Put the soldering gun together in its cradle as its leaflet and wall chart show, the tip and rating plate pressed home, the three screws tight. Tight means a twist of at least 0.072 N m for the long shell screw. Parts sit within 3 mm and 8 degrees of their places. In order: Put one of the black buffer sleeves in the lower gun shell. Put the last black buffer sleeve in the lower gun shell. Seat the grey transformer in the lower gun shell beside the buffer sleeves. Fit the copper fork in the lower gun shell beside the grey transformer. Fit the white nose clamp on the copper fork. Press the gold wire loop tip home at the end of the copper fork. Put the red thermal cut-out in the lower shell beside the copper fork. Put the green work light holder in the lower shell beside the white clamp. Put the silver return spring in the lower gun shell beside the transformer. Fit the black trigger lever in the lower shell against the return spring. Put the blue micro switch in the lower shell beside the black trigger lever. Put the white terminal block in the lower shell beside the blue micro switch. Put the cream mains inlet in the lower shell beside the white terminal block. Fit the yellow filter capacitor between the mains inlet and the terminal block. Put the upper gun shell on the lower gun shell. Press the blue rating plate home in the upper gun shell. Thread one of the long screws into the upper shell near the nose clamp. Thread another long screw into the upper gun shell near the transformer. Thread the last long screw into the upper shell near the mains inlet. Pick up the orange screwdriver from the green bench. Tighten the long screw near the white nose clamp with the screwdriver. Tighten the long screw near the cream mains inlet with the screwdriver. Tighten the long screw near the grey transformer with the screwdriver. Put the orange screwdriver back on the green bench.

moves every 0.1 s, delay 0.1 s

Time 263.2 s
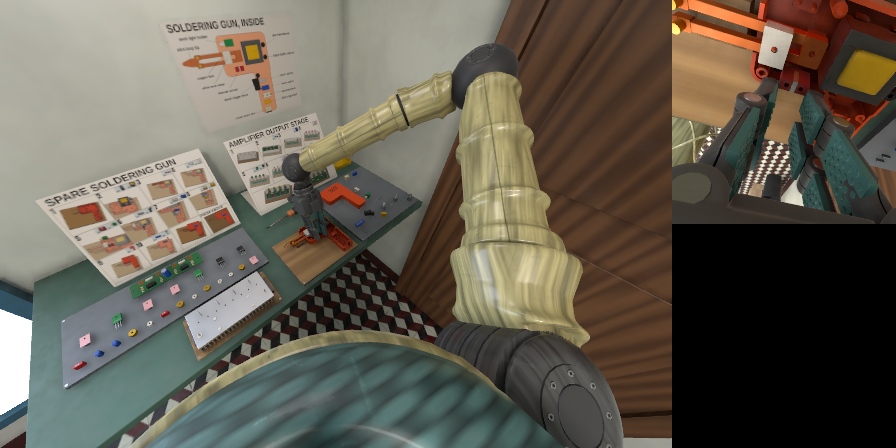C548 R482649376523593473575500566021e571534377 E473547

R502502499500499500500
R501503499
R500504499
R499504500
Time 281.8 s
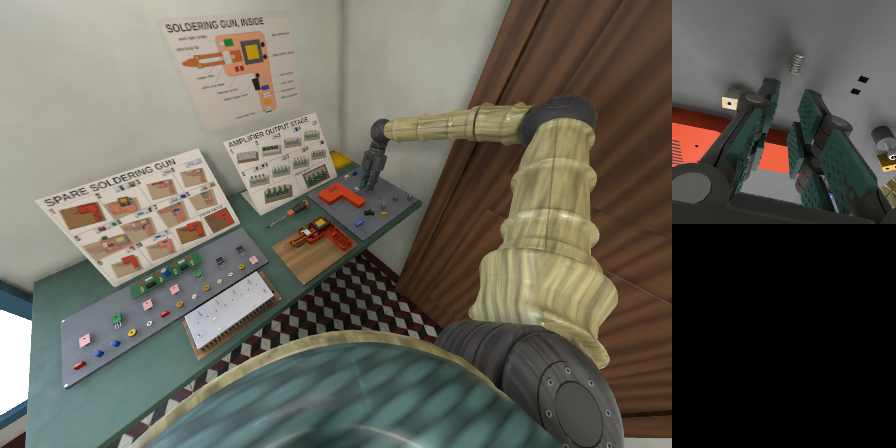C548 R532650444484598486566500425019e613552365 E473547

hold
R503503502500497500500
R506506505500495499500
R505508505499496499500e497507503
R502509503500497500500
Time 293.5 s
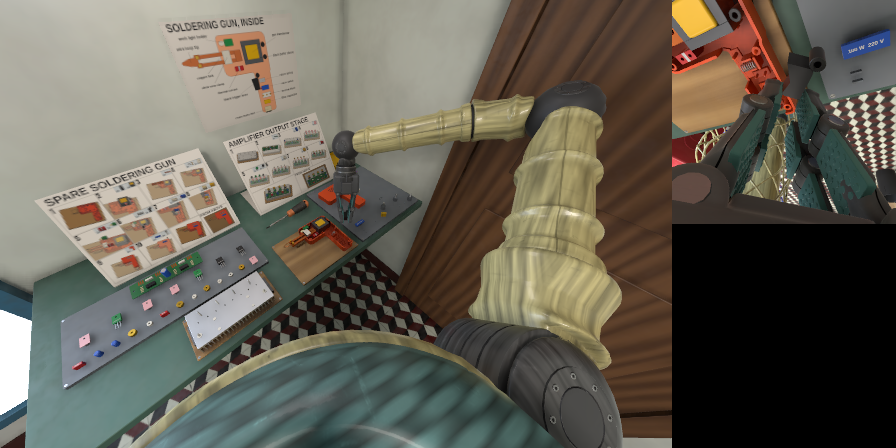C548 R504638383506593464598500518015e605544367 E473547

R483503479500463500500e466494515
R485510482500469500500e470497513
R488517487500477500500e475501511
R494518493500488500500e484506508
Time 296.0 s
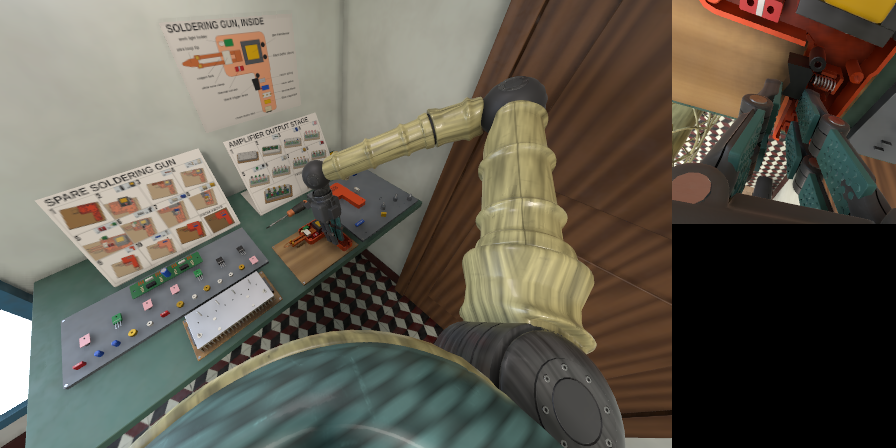C548 R496652374523594475573500568028e591546375 E473547

R500499499
hold
hold
hold
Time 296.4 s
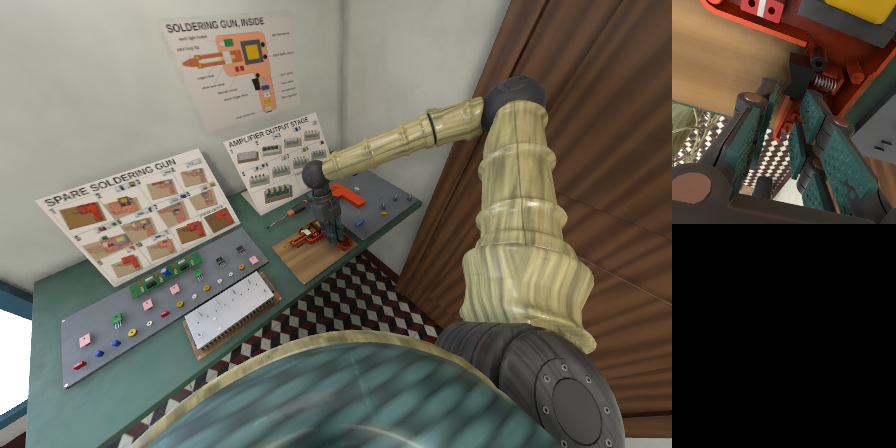C548 R497652373523594476573500568021e591546375 E473547

R500491500
R500481501500502500514
R502475509501509501500e512495493
R504474520502518501500e518497491
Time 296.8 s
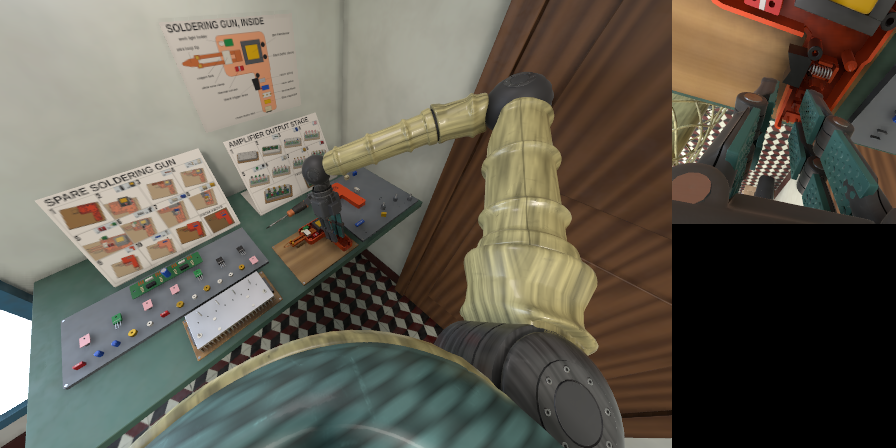C548 R497645375521595475577500564021e594544373 E473547

R506483531502528501500e519499491
R507494539503535501500e521502491
R507499542504537501500e519505492
R506500543505537501500e516504493
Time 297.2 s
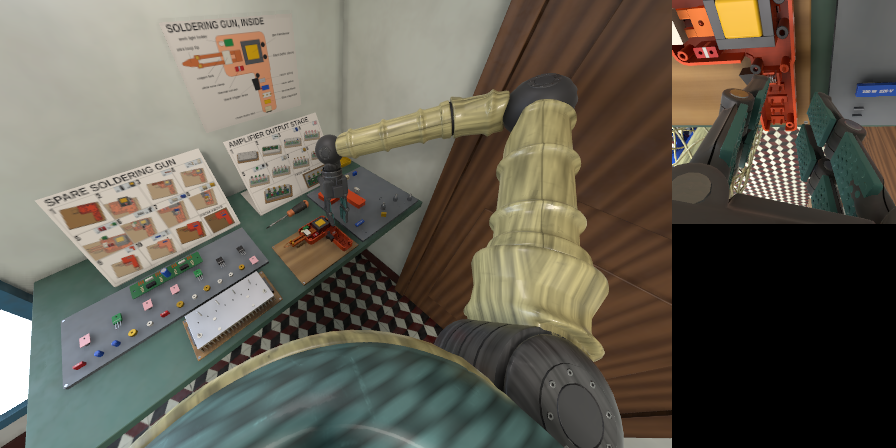C548 R500641391506596472598500520035e603545369 E473547

R506500543505537500500e511502495
R506500543504537499500e508500496
R506501543504537499500e505499497
R505501544505537499500e501499499
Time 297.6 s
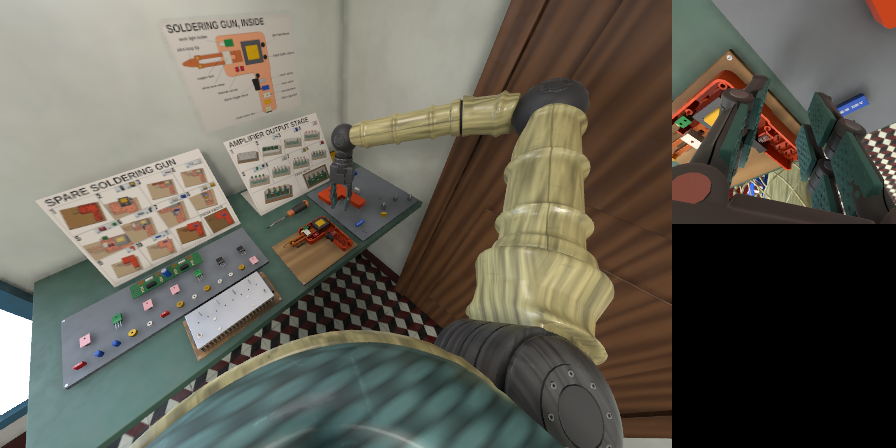C548 R503641410492597478593499464035e606545367 E473547

R505500545505537498500e497498501
R506500545504537497500
R506500545504538497500
R506500546503538496500
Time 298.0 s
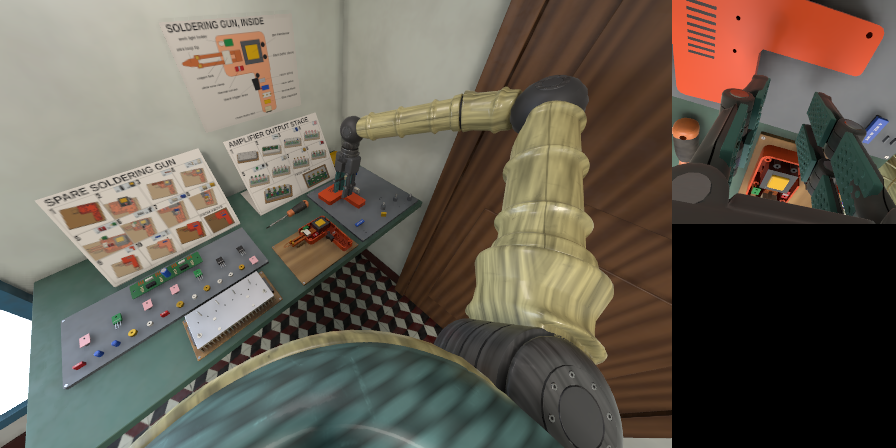C548 R506641430487599490559499419035e603543368 E473547

R506500547503537496500e481495508
R506500547503537496500e479496509
R508500547502537496500e475496510
R508500548501537495500e470497511
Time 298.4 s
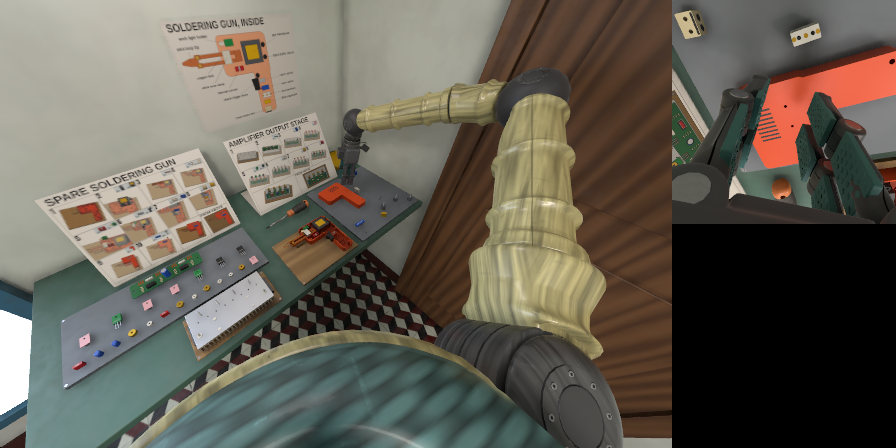C548 R509641451489599498506499400035e594541372 E473547

R508501548500538495500e466500513
R508501548500537495500e464503513
R510501548500537495500
R510503546499536496500
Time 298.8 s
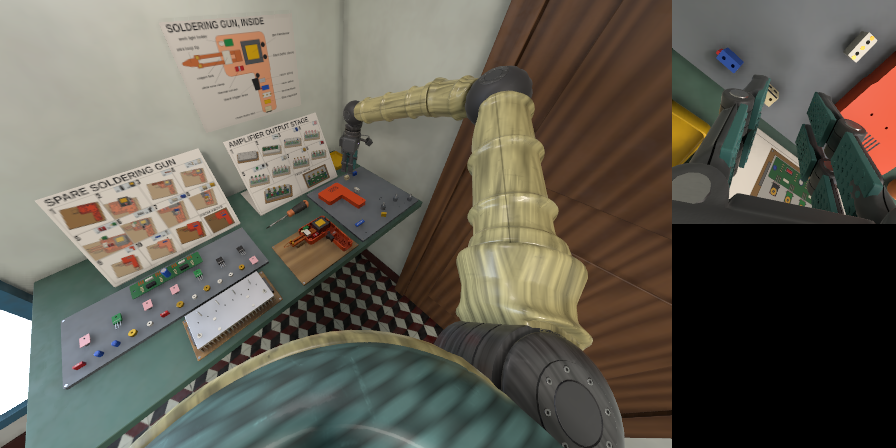C548 R514642473496600501451499413035e578543378 E473547

R508508539499531497500
R506514530500523497500
R504516516500513498500
R501515505
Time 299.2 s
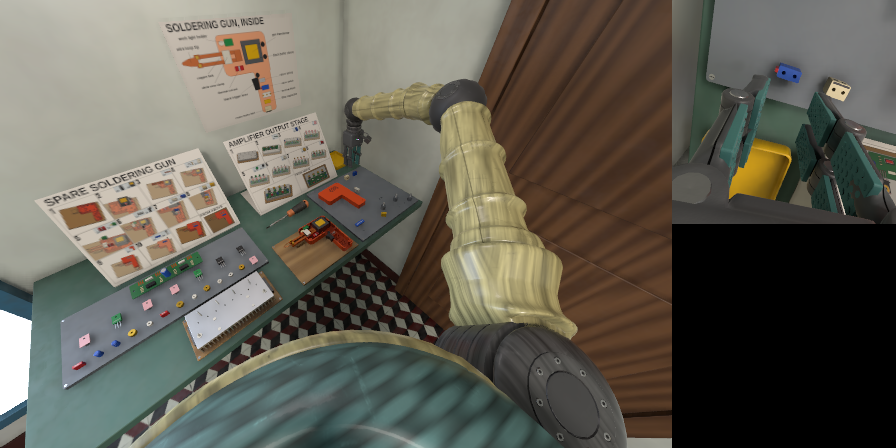C548 R517647486499600499423499436035e565551382 E473547

R499508499
R499502499
hold
hold
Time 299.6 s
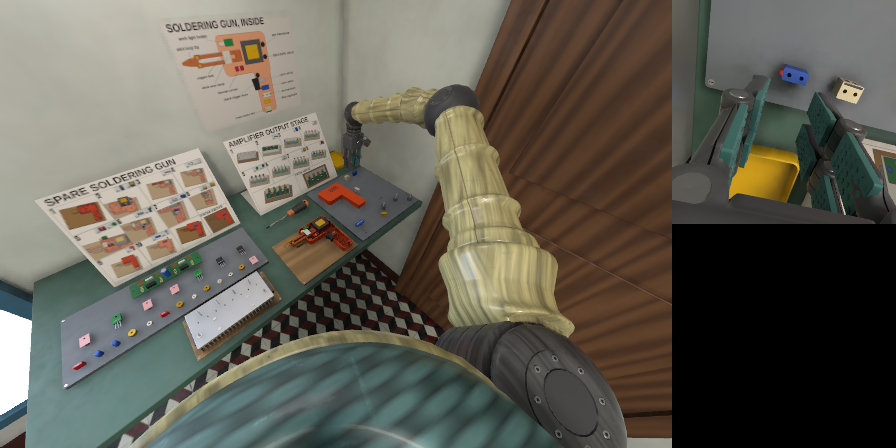C548 R517649486500600500423499436035e564552383 E473547

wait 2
R499499499
hold
R500500499
R502503496
R504506492501500500500e512499498
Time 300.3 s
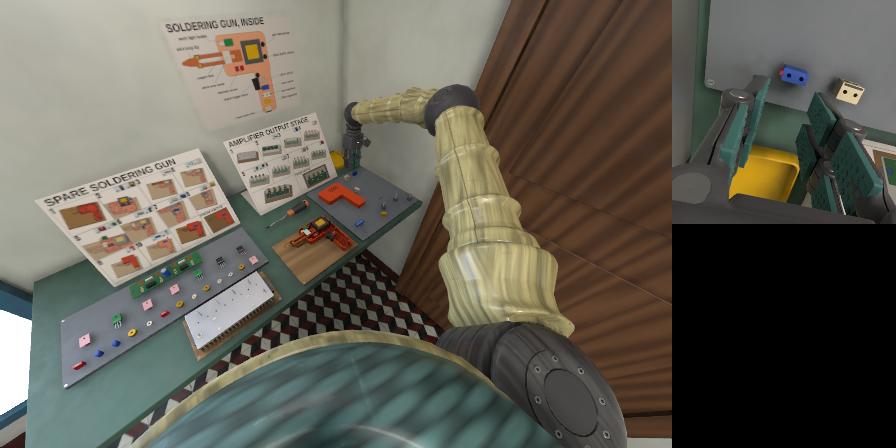C548 R517650486500600500423500436035e565552383 E473547

R504507493e511501499
R503508496
R501508499
R500508499
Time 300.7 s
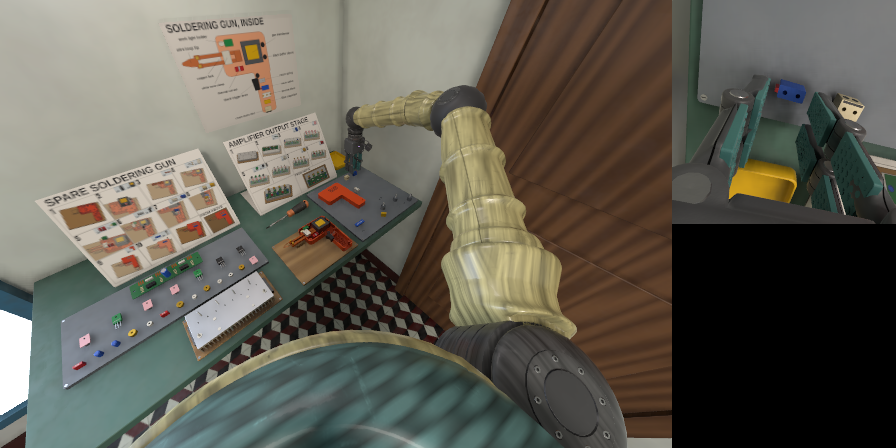C548 R519654484500600501423500436035e568553382 E473547

R499504499
R500501499
hold
R500499499500500499484
hold
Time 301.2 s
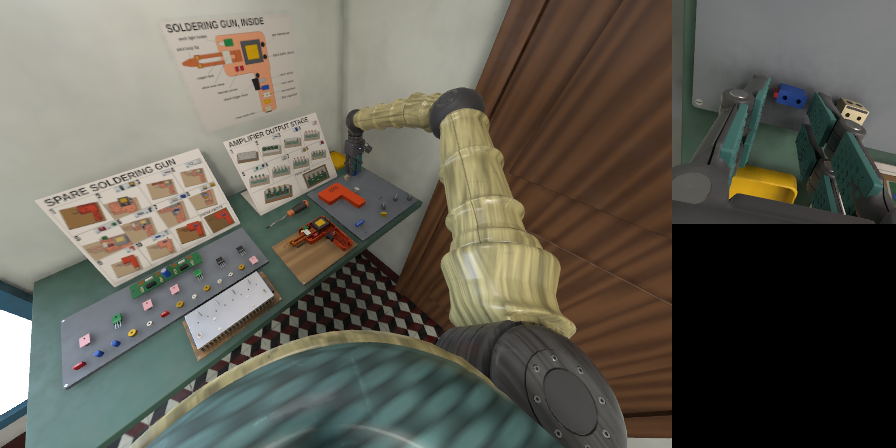C548 R519655484500600501423500436035e567553383 E473547

hold
hold
hold
R499500500500500500493
R499499500500500500504
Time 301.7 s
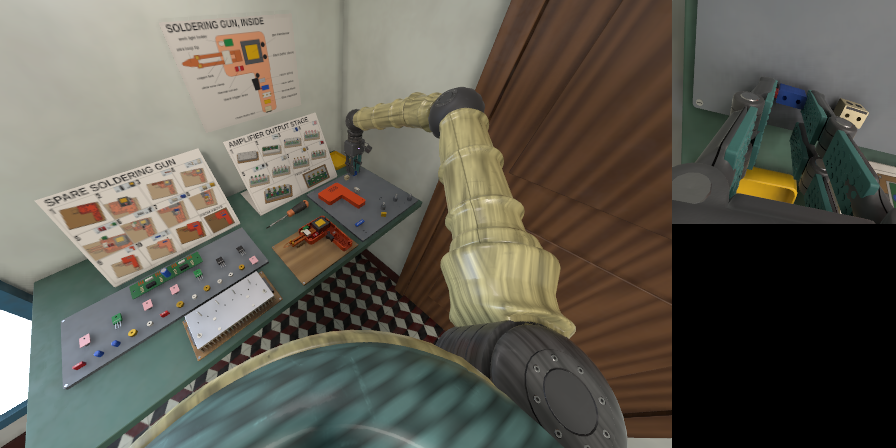C548 R519655484500600501423501436024e567553383 E473547

hold
hold
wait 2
R500490499
R499478498500499500500
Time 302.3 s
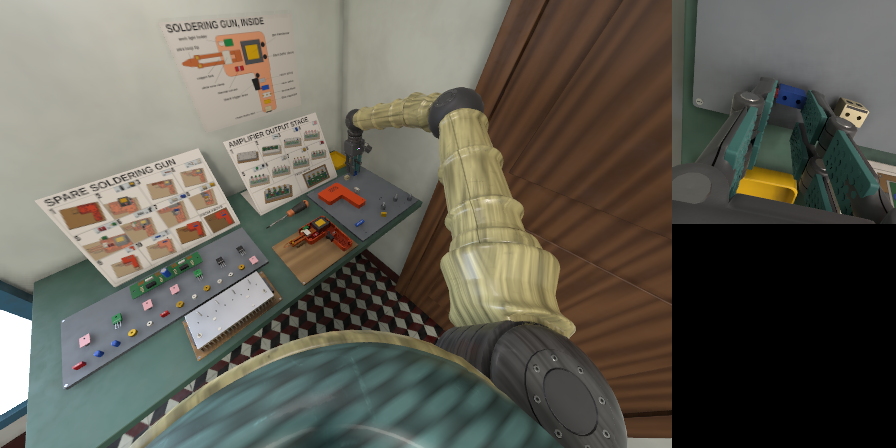C548 R519654484500600500423501436024e567552382 E473547

R497465491500493500500
R494460481500485500500e519474490
R492471468500475500500e528477488
R489486458499466500500e530482487
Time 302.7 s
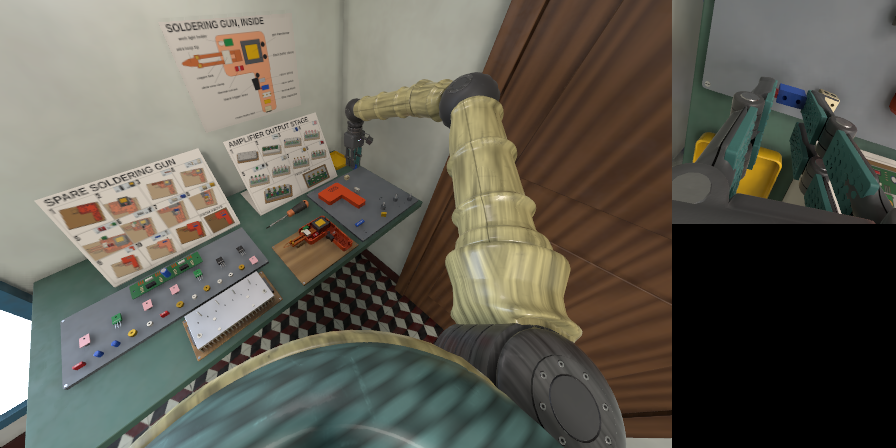C548 R517640478500600501434501425024e575542378 E473547

R488496453499462500500e530486487
R489499452499461500500e528490488
R489499451499461500500e527494489
R490499451499461500500e526496489
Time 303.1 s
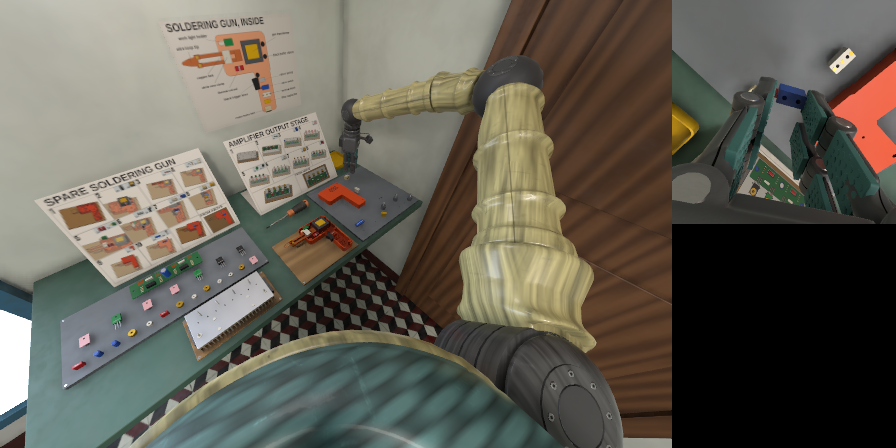C548 R512638458500600501486501401024e588537373 E473547

R491500451499461500500e523497490
R492500452498462500500e522499490
R492500452498462500500e520501491
R492500452499461500500e519501491
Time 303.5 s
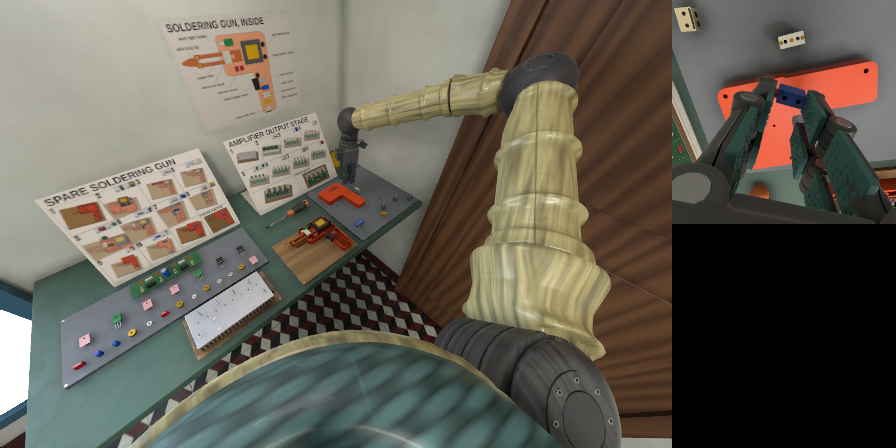C548 R509638437499600501542501409024e598536368 E473547

R493500452499461500500e518502492
R494500453499462499500e517502492
R495500454499461500500e514502493
R495500455499461500500e514503493
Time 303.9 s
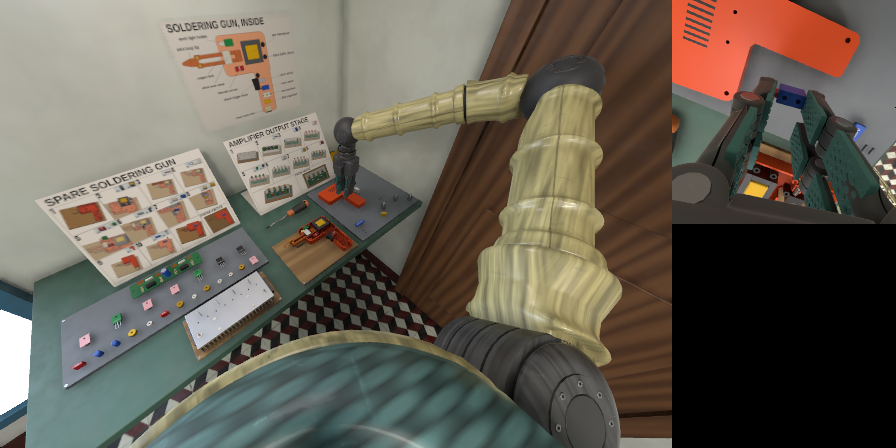C548 R506638416500600500586500448024e606536365 E473547

R495500456499462500500e512503494
R495500456499462500500e510503495
R495500457500462500500e510502495
R495501458500462500500e508502496
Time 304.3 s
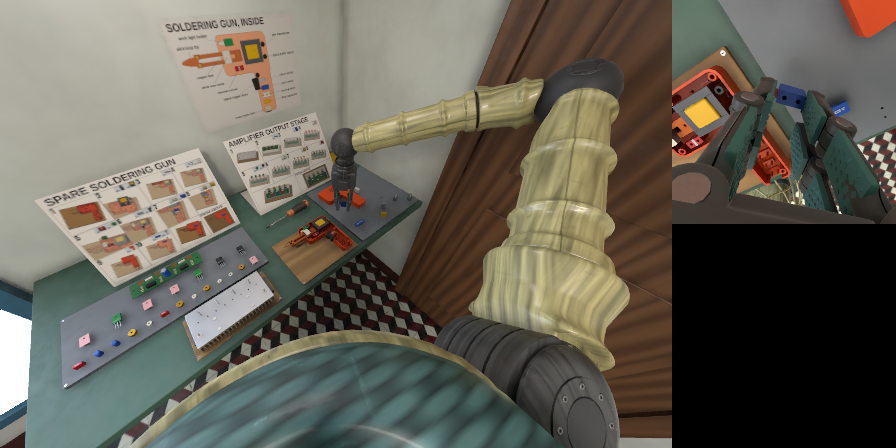C548 R504638397499600500600500505024e611537362 E473547

R495503459499462499500e503503499
R495507462499464499500e501503501
R496516471499472500500e496507504
R497524480499482500500
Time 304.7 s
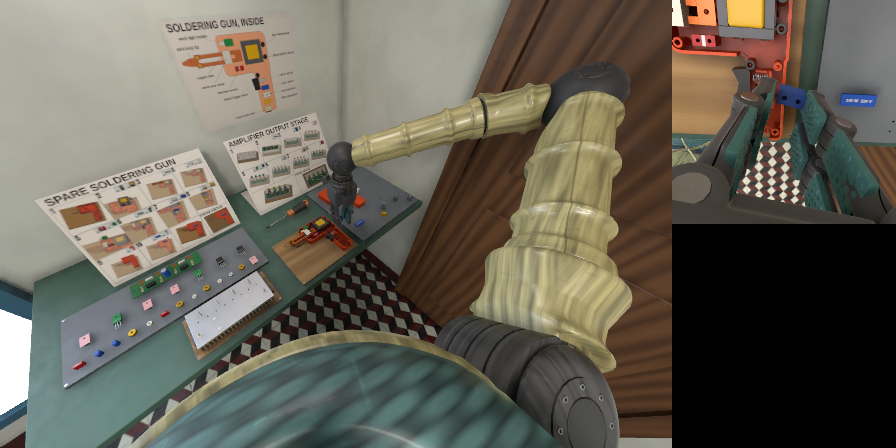C548 R502641380500600500582500557024e611539362 E473547

R498524491500491500500
R499518497
R500508499
hold
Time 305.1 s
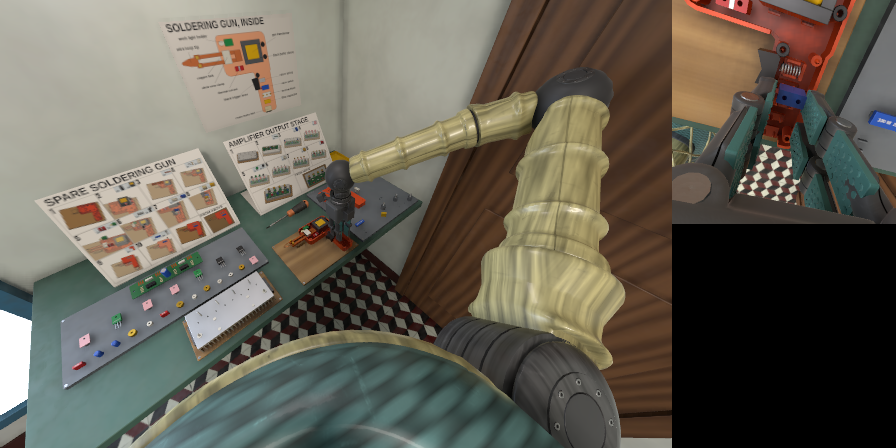C548 R502650376500600500575500566024e609541364 E473547

hold
hold
hold
R499500500499500501500
R499501500498501501500
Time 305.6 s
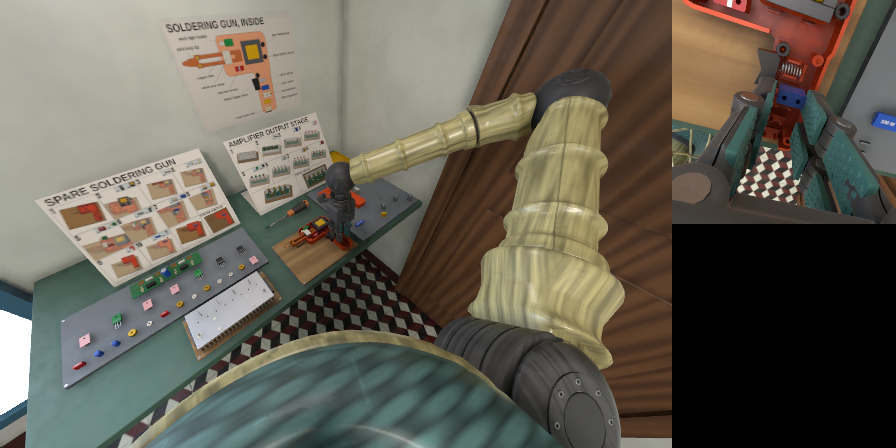C548 R501650377500600500575500566024e609541364 E473547

R499502499
R499504499
R499505499
R500505500
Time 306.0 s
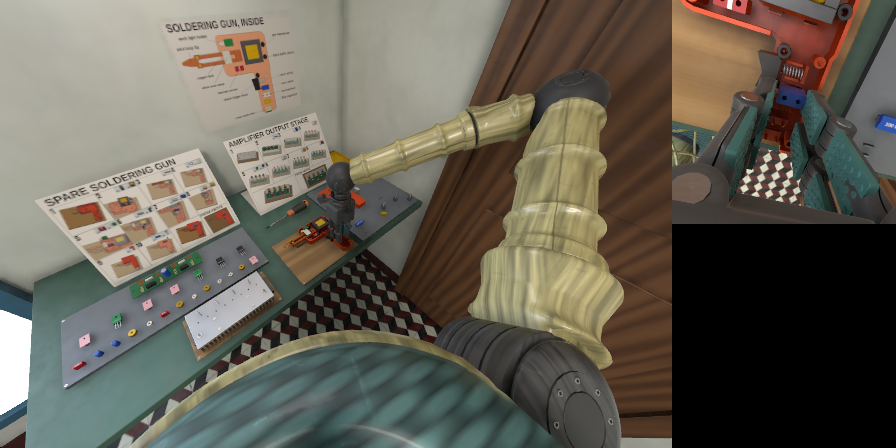C548 R501651376499600498576502565024e609542365 E473547

R500503500
hold
hold
R500500500500500500514
R500500500500500500506
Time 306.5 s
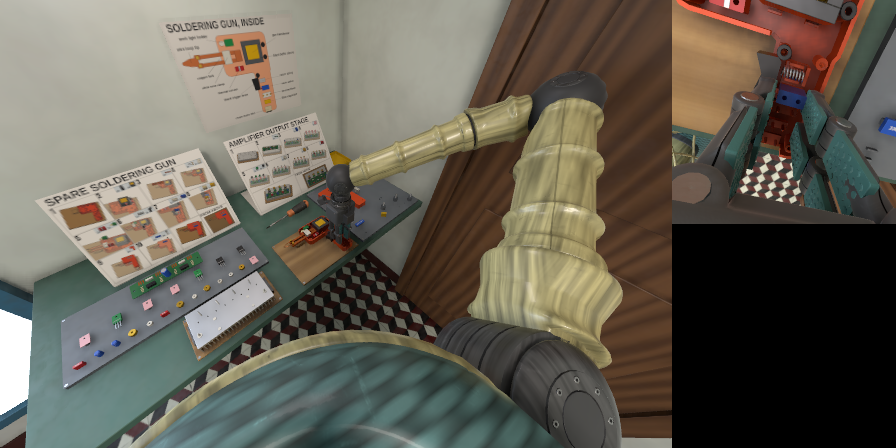C548 R501652377499600498576502566024e609542365 E473547

hold
hold
hold
hold
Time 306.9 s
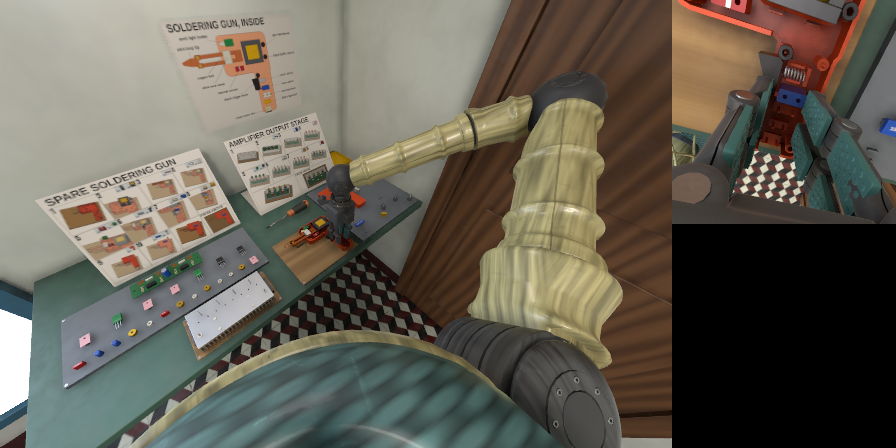C548 R501652376499600498575502566029e609542365 E473547

R500491500
R501481503500502499506e507495495
R503475514498510498500e505495495
R506477528496519497500e501494497
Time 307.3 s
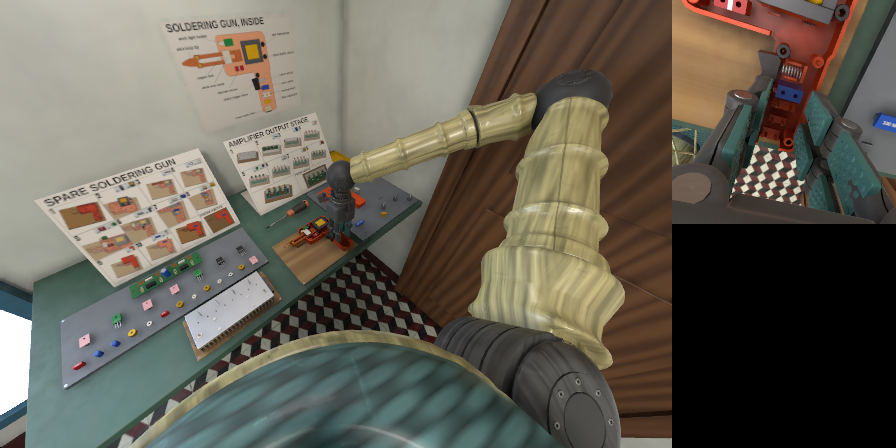C548 R502647378500600498577502563036e611540363 E473547

R508485543494527496500e497495501
R511493552493533496500e491499505
R512498556492536497500e491503506
R512499557492536498500e491505507
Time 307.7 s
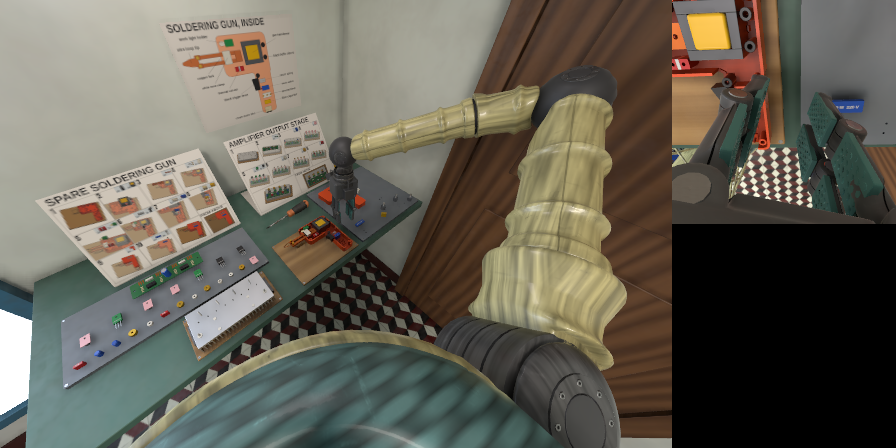C548 R506642397502599487597502524036e608540364 E473547

R513499557492536499500e490507508
R513499557492536500500e492508507
R514500557492535502500e492512508
R514501556493534503500e492512508
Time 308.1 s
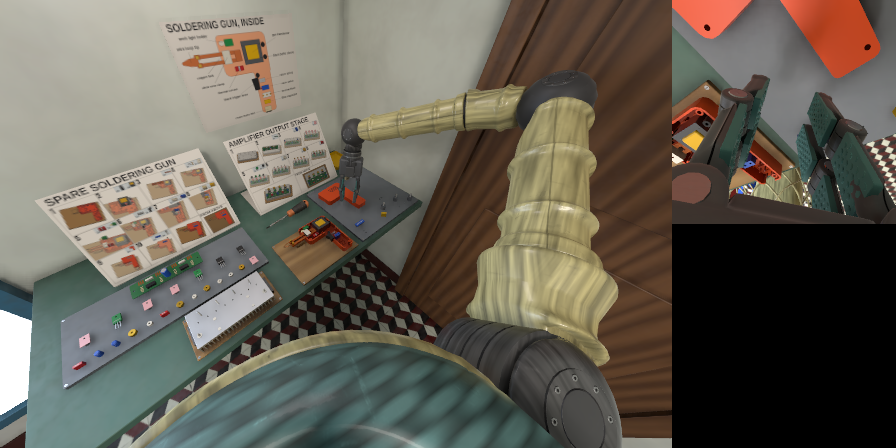C548 R512641423491596475595500469036e604544368 E473547

R513505549494530503500e493513507
R510509539496524503500e494514507
R505512522498514502500
R502514507500505500500
